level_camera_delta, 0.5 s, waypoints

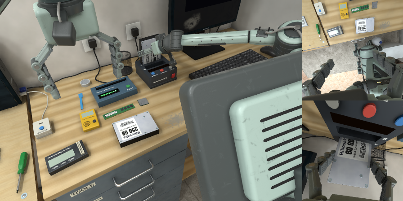R -20 458 841, -40 54 74, -88 1 -48, 101. L -138 250 322, 0 100 0, 88 0 48, 116. Camera 579, -3 68 73, 100 4 0

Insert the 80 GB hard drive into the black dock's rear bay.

R499529503496500499487 L500500499
